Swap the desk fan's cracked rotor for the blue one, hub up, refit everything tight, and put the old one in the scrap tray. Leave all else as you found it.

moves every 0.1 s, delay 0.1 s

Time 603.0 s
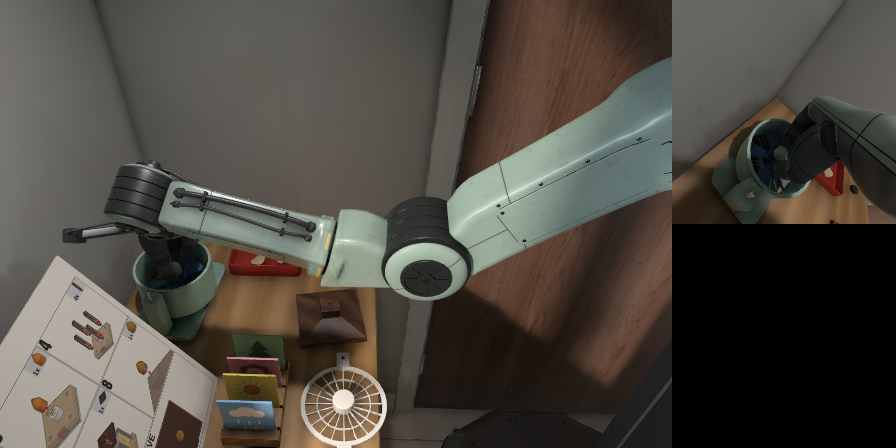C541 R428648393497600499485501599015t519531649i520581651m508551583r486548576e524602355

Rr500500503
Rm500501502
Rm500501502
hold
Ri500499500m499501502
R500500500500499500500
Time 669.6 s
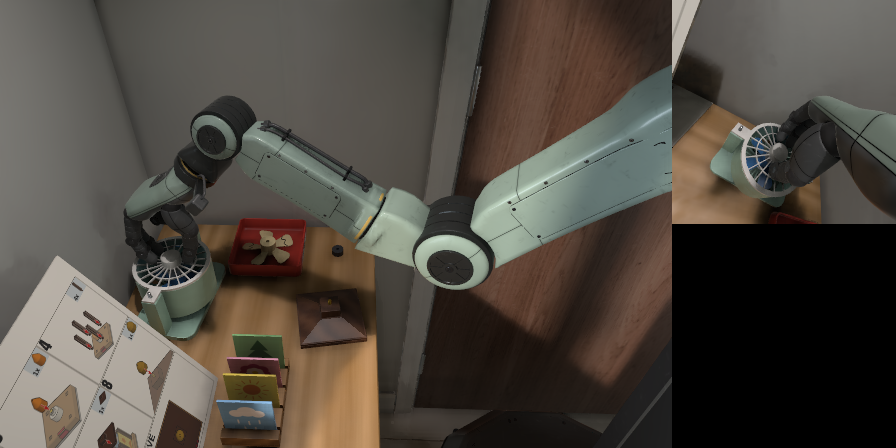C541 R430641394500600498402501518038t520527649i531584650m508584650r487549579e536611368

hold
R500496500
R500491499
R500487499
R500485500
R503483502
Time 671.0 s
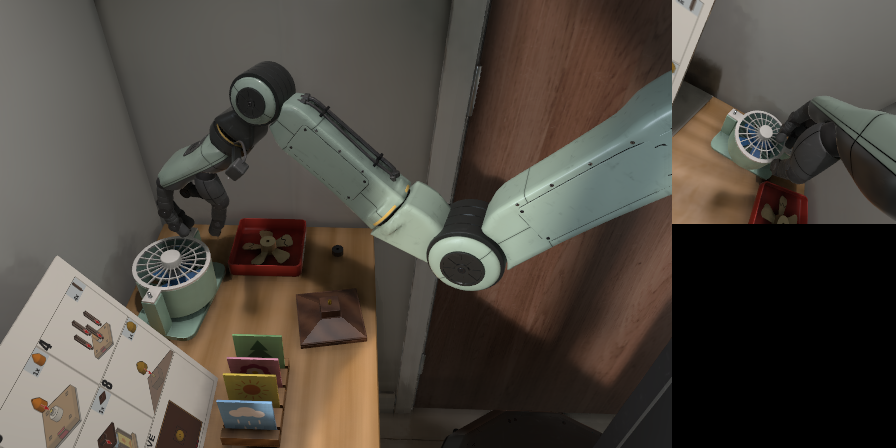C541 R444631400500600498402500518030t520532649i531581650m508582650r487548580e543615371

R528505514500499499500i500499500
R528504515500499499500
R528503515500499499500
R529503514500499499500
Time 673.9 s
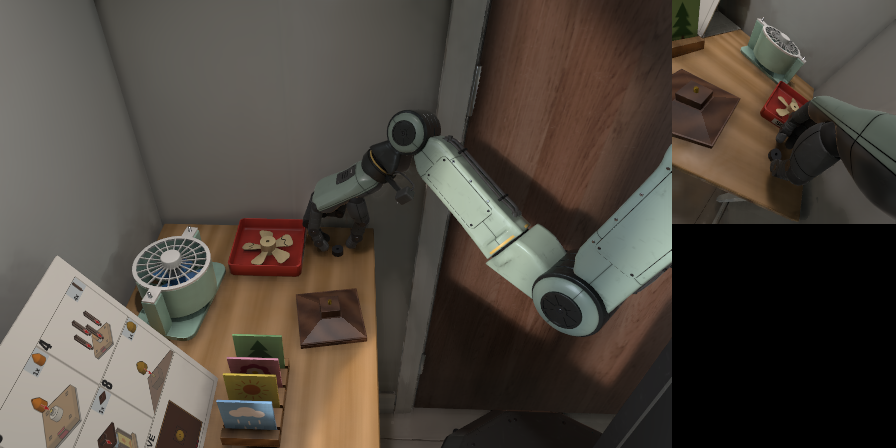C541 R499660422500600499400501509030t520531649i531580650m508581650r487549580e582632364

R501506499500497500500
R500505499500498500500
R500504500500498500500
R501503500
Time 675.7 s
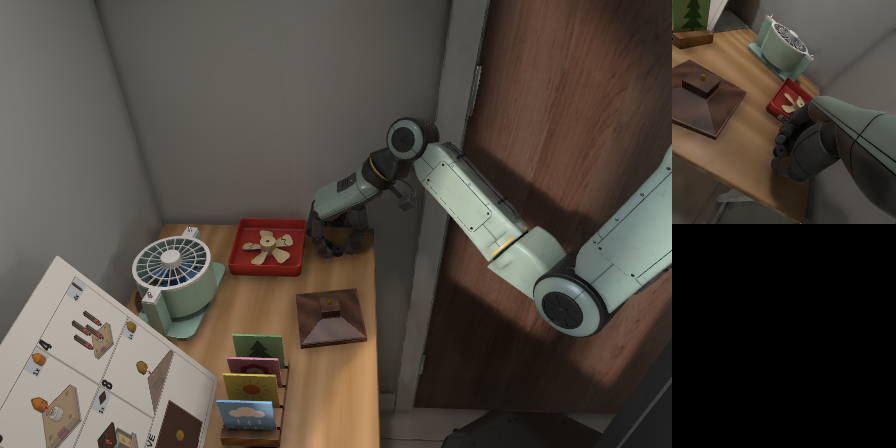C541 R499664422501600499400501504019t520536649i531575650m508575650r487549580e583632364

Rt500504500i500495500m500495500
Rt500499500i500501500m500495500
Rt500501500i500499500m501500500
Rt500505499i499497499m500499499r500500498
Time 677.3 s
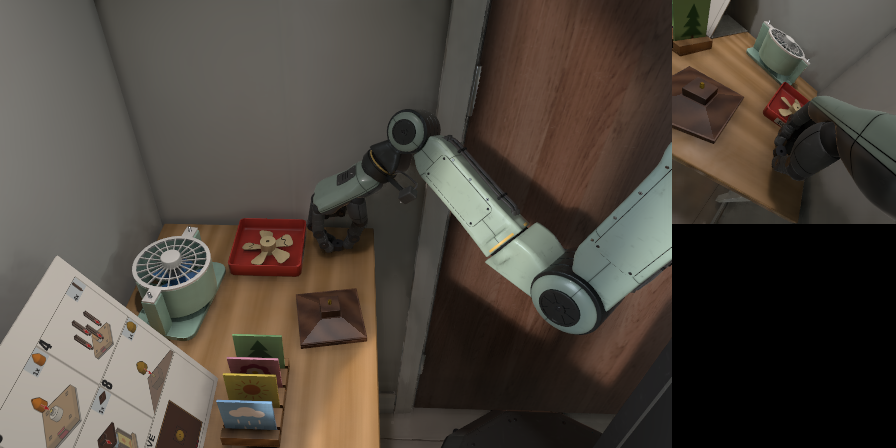C541 R499660422500600499400501504014t519538649i530573650m508570650r487550574e582632365

R501484500
R500483500
R499482500
R497482500t501505499r500500499
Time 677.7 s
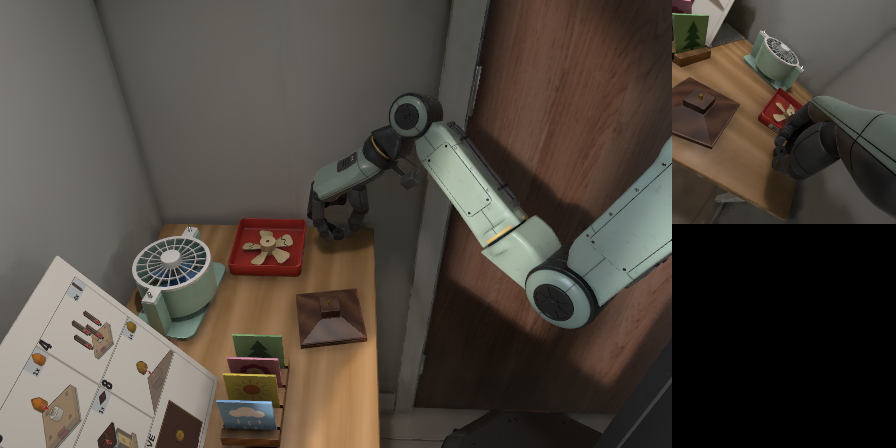C541 R499652422500600499400500504014t519538649i530573650m508570650r487550574e580631367

R491483499
R486485499i500497499r500500499
R482488498
R479492496
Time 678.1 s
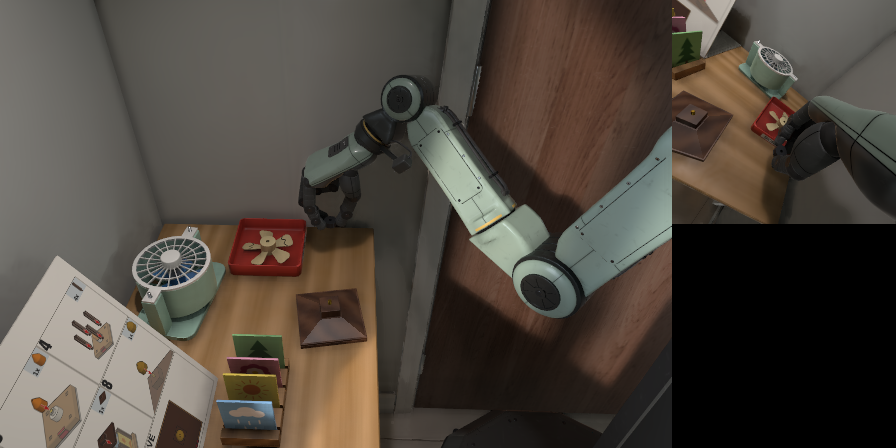C541 R494645422501600499400501504014t520538649i531573650m508570650r487550573e576629371

R477493496
R477494496
R476494496500499501500
R475494495
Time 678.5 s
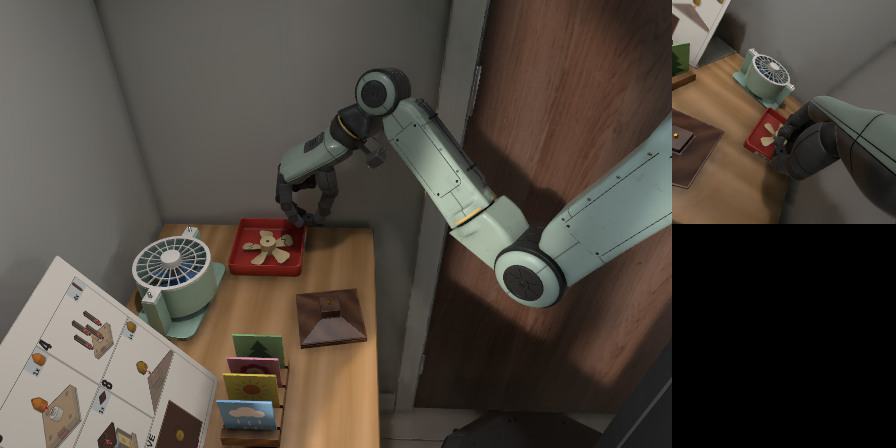C541 R483642420501600499400501504014t520538649i531573650m508570650r487550573e568626374

R475494496500499501500
R476495497500498500500
R476495496500498500500
R476494496500498501500
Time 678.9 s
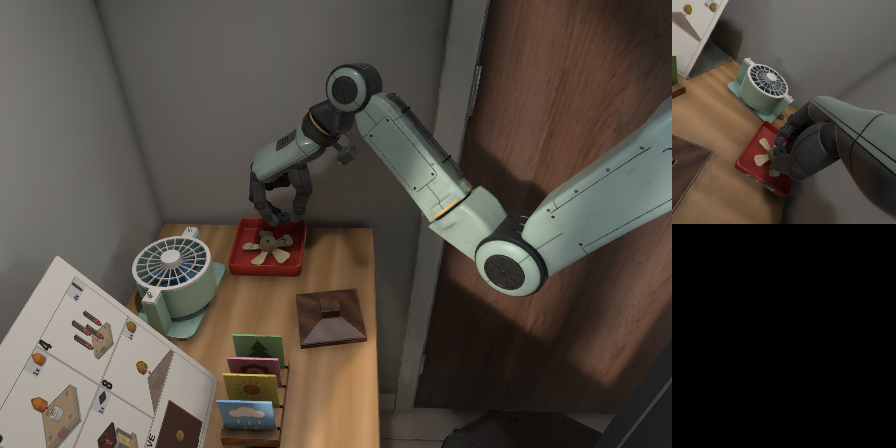C541 R473640418501600499400501501014t520538649i531573650m508570650r487550573e562624376

R477494496
R477493496500499501500
R476493496500498500500
R477494497500498500500
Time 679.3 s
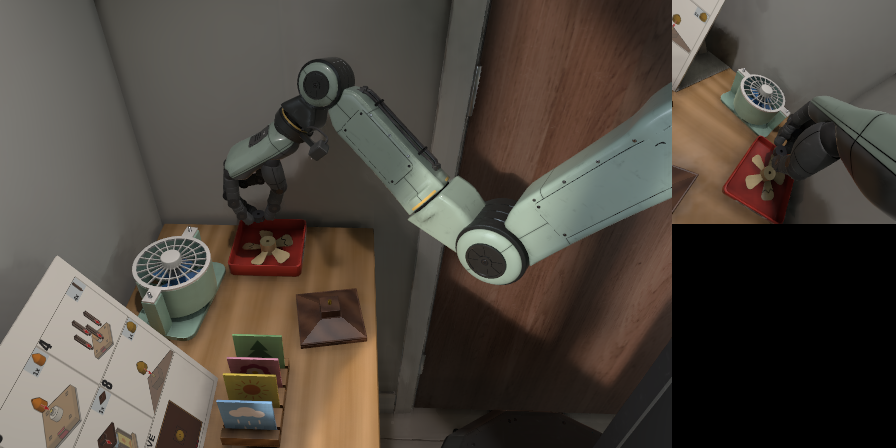C541 R463637416501600498400501499014t520538649i531573650m508570650r487550573e555620378

R477494497500498501500
R477495497500498501500
R478496496501498501500
R480497496501498501500
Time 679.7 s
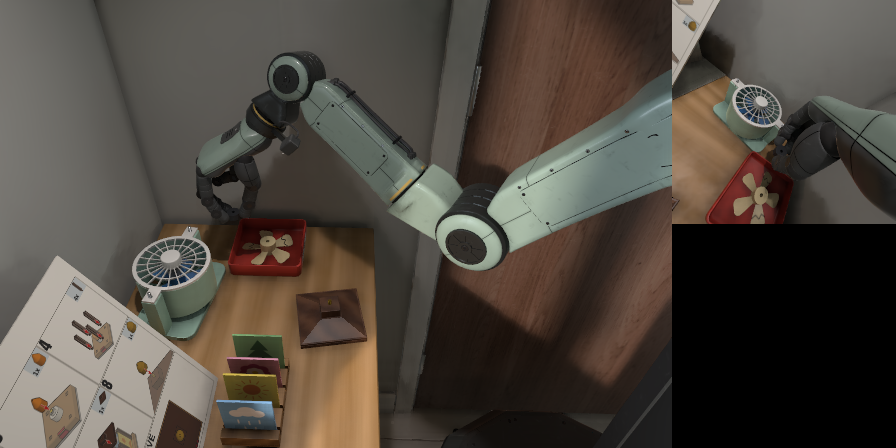C541 R452635415501600498400501496014t520538649i531573650m508570650r487550573e547615380

R480497497500498500500
R481499498500498500500
R482499498500498501500
R483500498
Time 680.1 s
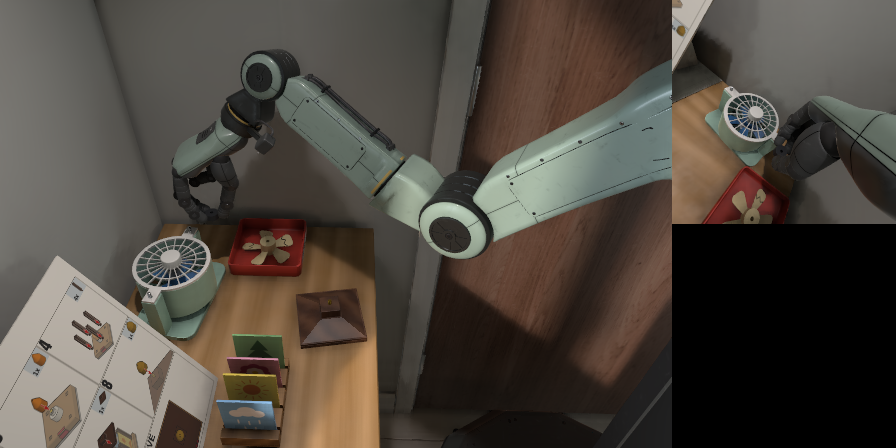C541 R443635414501600499400501492014t520538649i531573650m508570650r487550573e541610381

R484500498500499501500
R486501498500498501500
R488502498
R490503499500499500500
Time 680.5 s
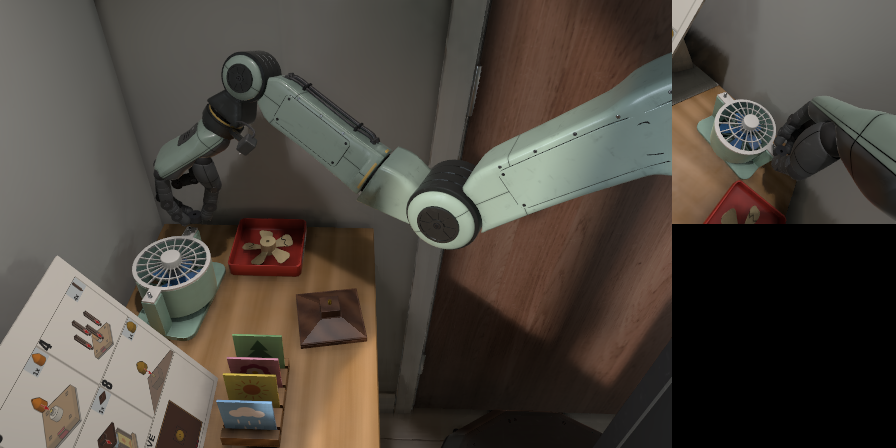C541 R437635413500600498401500490014t520538649i531573650m508570650r487550573e536606382

R492504500
R495504501
hold
R500500500
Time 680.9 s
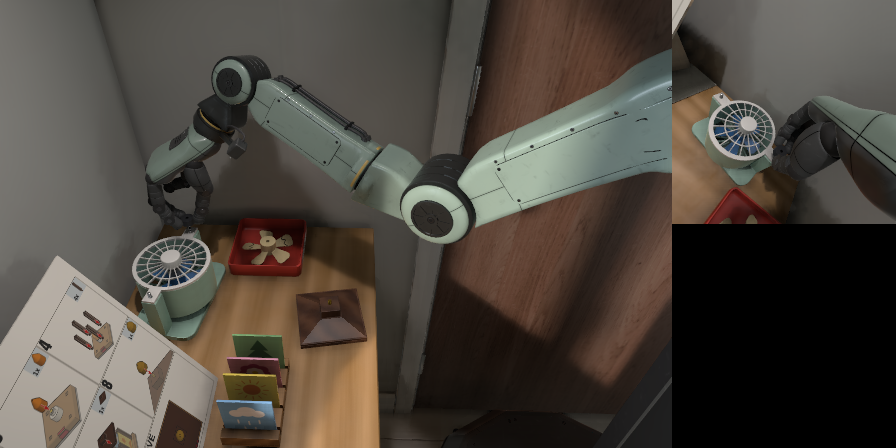C541 R433636413501600498401501489014t520538649i531573650m508570650r487550573e534604382

hold
hold
Rt500505499
R500501501
R500502501
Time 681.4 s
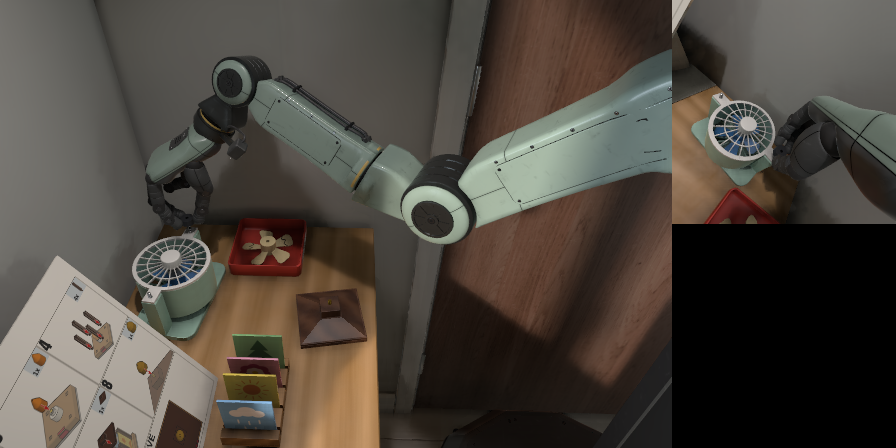C541 R433637413500600498401500489014t520538649i531573650m508570650r487550573e534604382

R500502501
R500502500
hold
hold
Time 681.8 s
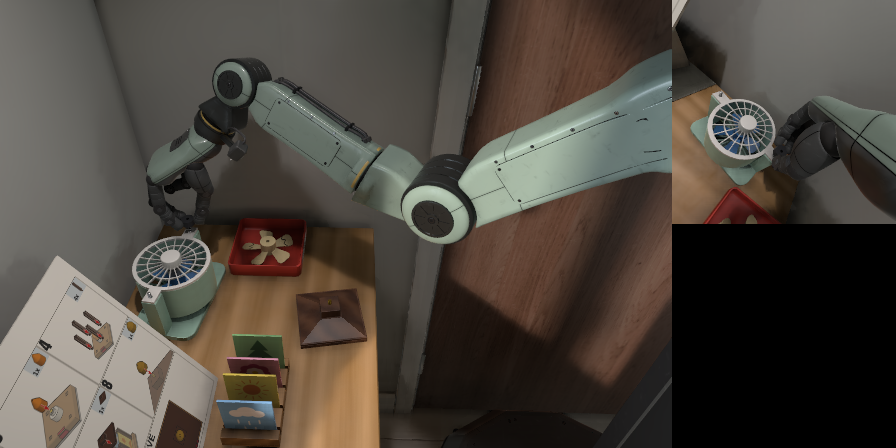C541 R433638413501600498401500489014t519538649i531573650m508570650r487550573e534604382

R500500500
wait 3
R500501500
hold
R500501499
R500502499
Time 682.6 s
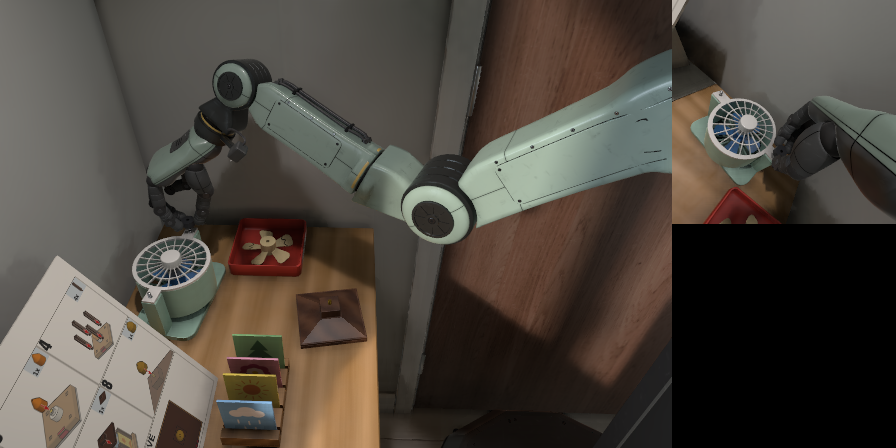C541 R433638413501600498401500489014t519538649i531573650m508570650r487550573e534604382

R500502500
hold
R500501501
hold
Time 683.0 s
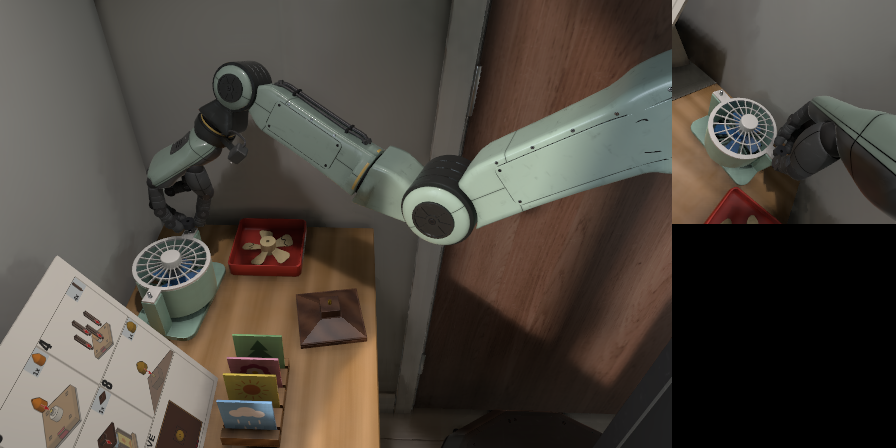C541 R433639413501600498401500489014t519538649i531573650m508570650r487550573e535604382

R499501500
hold
hold
R500501500
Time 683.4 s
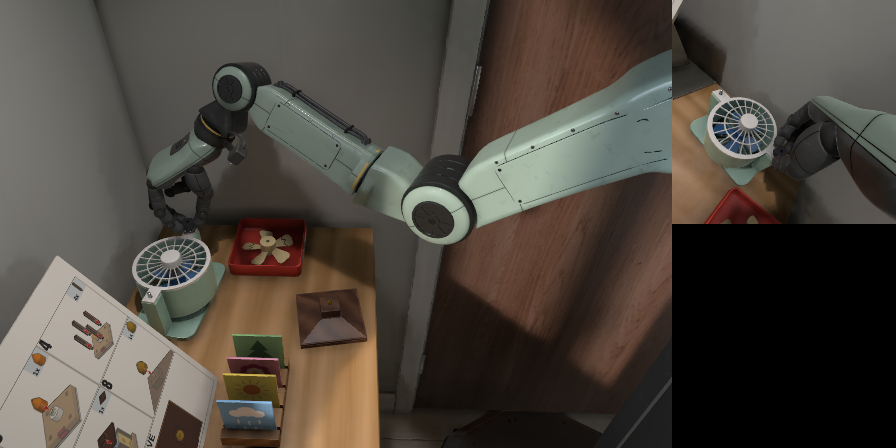C541 R433639413501600498401500489014t519538649i531573650m508570650r487550573e534604382

R501502500
hold
R500501500
R500501500
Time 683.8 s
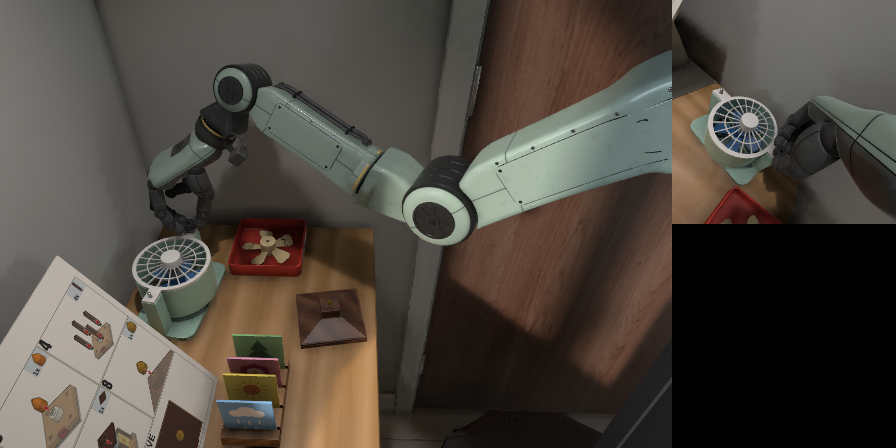C541 R433640413500600498401500489014t519538649i531573650m508570650r487550573e535605382

R500501500
R500499500
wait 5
Rt500506498m501499500r500500499
R500500500500504500500
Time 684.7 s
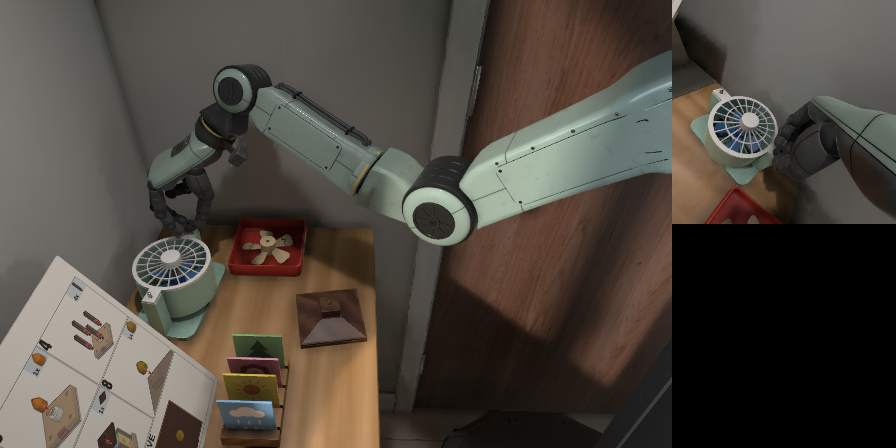C541 R433640413501600498401500489014t520538649i531573650m508570650r487550573e535605382

R500500500501510500500
R500499500501514500500
R500499500500517500500
R499500500500519500500
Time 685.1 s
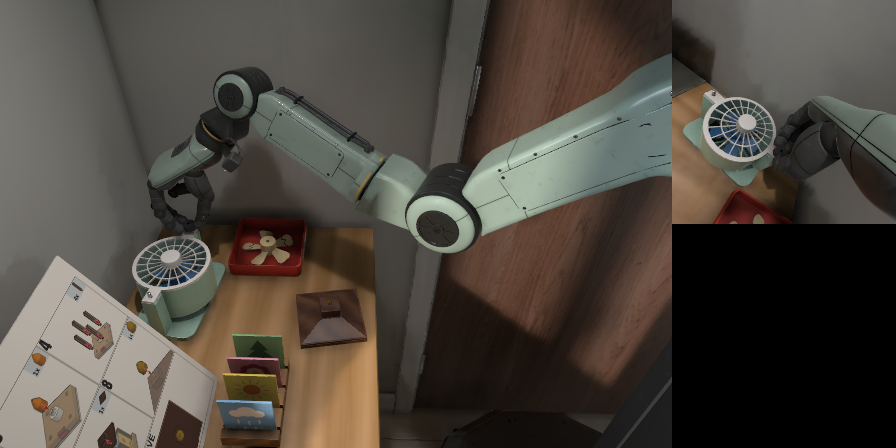C541 R433640413500600499400500502014t519539649i531573650m509571650r487550572e536607380

R500500500500521500500
R500499500500523500500
R499500500500524500500
R499500500501524500500t502506498m499498499r500501499
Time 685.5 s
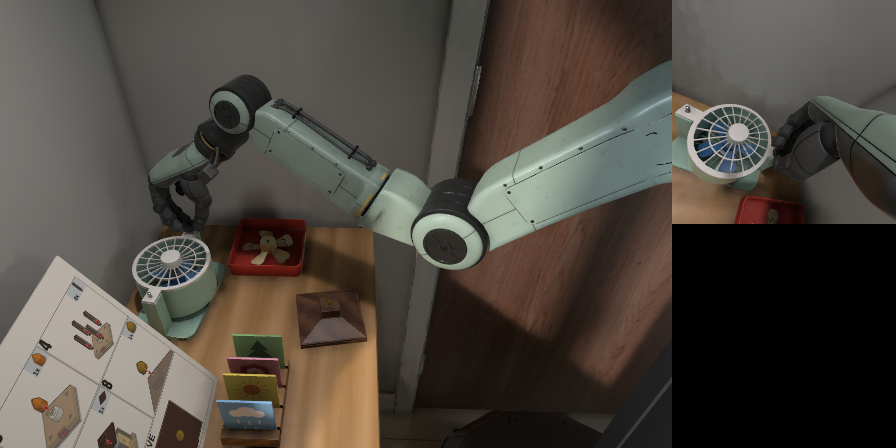C541 R433640413500600498406501534014t519538649i531573650m509570650r487550572e537610374

R500499499501525499500
R500500499500526499500
R499500500500526500500
R499499500500525500500
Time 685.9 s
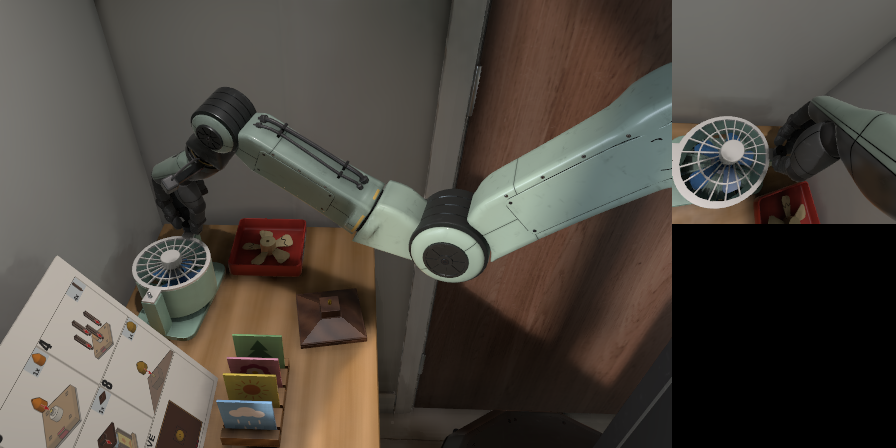C541 R433640412499600498426501567014t519538648i531572650m508570650r487551571e535610369

R499499499500524500500
R499499500500523499500
R499499500500522499500
R500499499500520500500
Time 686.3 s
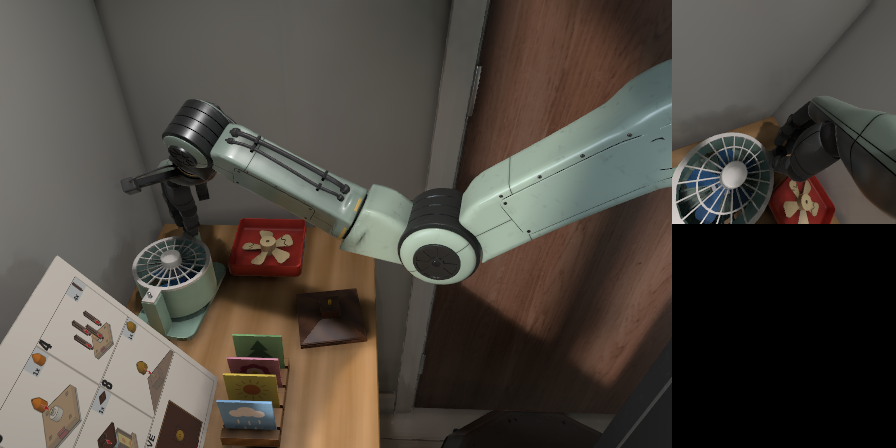C541 R433640412498600498456501590014t519538648i531572650m508570650r487551571e530606366

R500499499500518500500
R500499500500515499500
R500499500500511499500
R500499500500506499500
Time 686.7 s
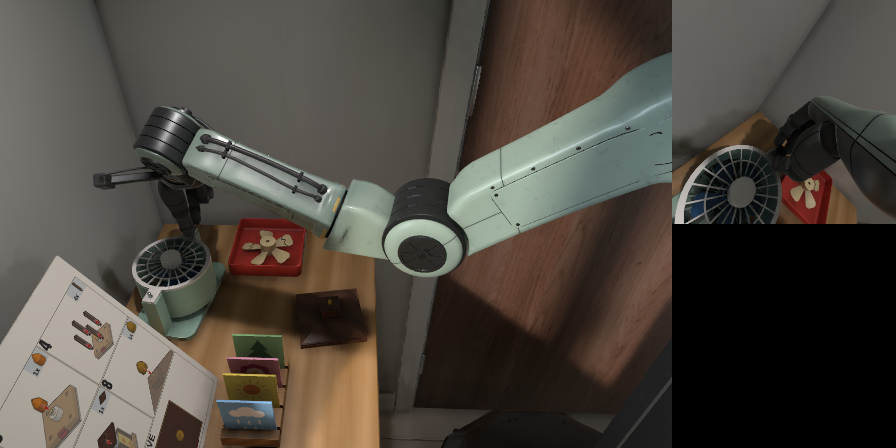C541 R432640412497600498483501598014t519538648i531572650m508570650r487551571e525601365

hold
R500499500500500500500
hold
Rt502505500
Rt501502500i500499500m500499500
Rt500499500i500501500m500501500
hold
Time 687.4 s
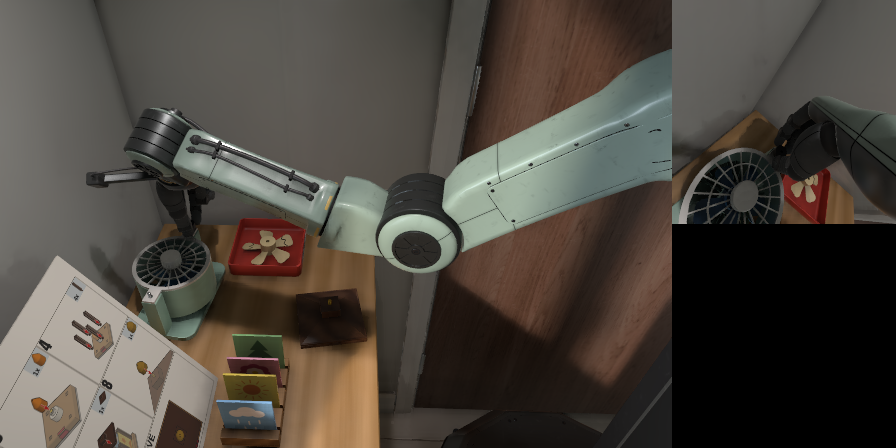C541 R432640412498600499488501599015t519538649i531573650m508570650r487551571e523600365

Ri500501500m500501500
Rt500499500i500501500m500502500
Rt500497500i500503500m500503500
Rt500496500i500504500m500504500
Ri500504500m500505500r500499502
Rt500499500i500503500m500505500r500498505
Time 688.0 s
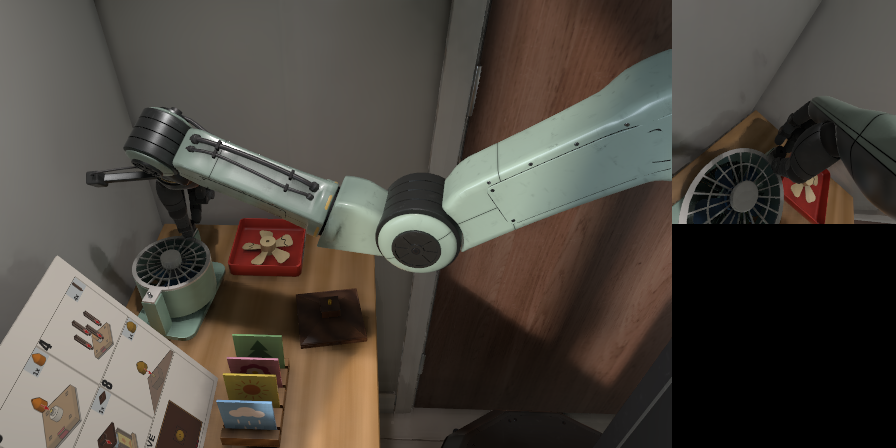C541 R432640412498600498488501599022t519534649i531576650m508574650r487551571e523600365

Rr500499506
Rr500499506
hold
hold
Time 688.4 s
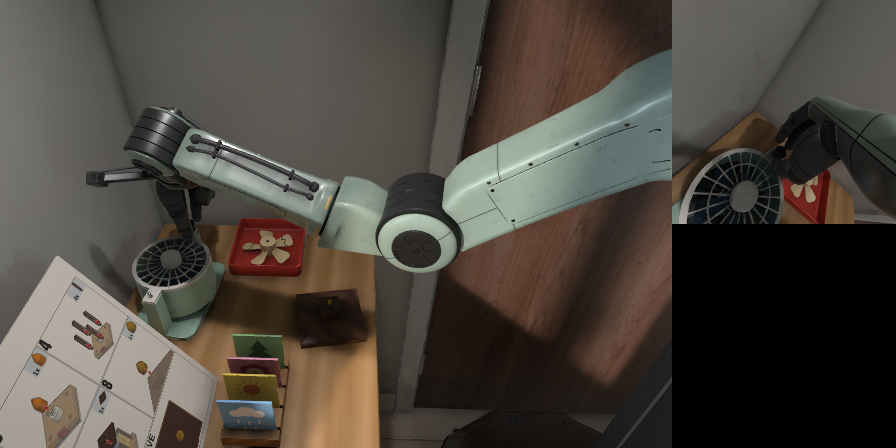C541 R432640412498600498488501599027t519533649i531579650m508579650r487549577e523600365

R500500500500493500500r500500501
R500500500500486500500
R500500500500480500500
R500500500500476501500
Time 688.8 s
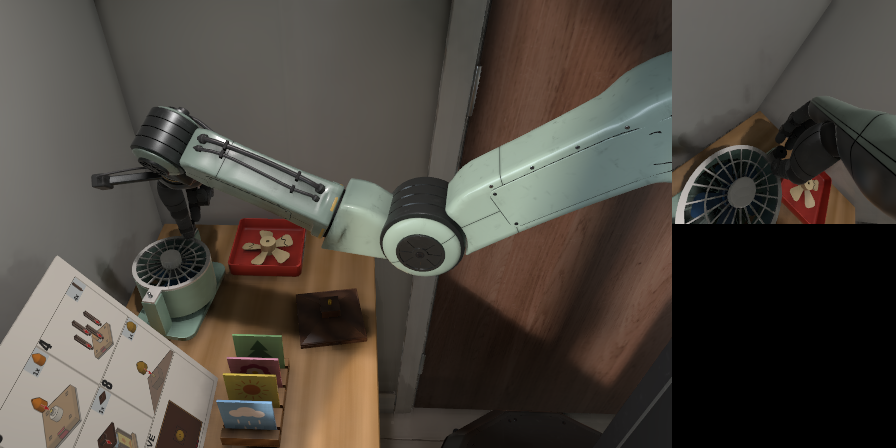C541 R432640412498600498478501597027t519533649i531579650m508579650r487548579e525602365

R501501500500473501500
R501500500500470500500
R500500500500468501500
R500500500500467501500
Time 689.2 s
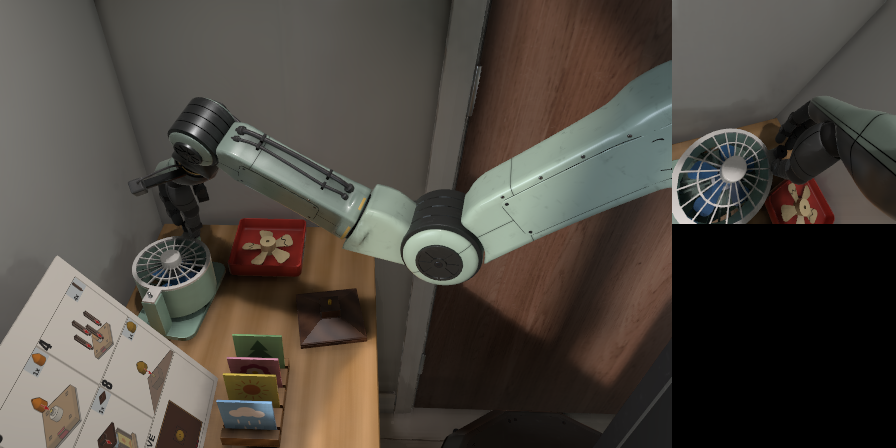C541 R433640412499600498440501580027t519533649i531579650m508579650r487548579e533608367

R501501500500466501500
R500500501500466501500
R501501501500467500500
R500501500499469500500
